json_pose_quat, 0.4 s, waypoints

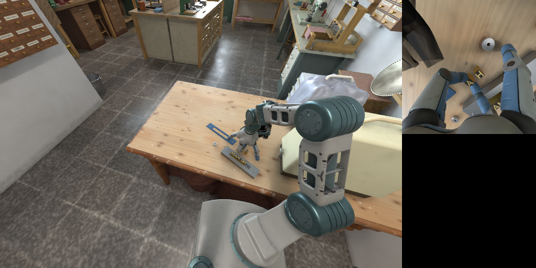R 488 12 27, 0 0 -100, -82 57 0, 13, tips 0 -16 157, 98 0 156, 0 16 157, -98 0 156. Camera 14 176 726, 60 10 -79, 17 -99 0
{"arm": {"position": [0.488, 0.012, 0.027], "rotation": [0.000, -0.466, 0.885, 0.000], "gripper": 0.013, "thumb": [0.000, -0.016, 0.157], "index": [0.098, 0.000, 0.156], "middle": [0.000, 0.016, 0.157], "ring": [-0.098, 0.000, 0.156]}}

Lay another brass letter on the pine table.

{"arm": {"position": [0.486, 0.011, 0.046], "gripper": 0.022, "thumb": [0.000, -0.020, 0.157], "middle": [0.000, 0.020, 0.157]}}
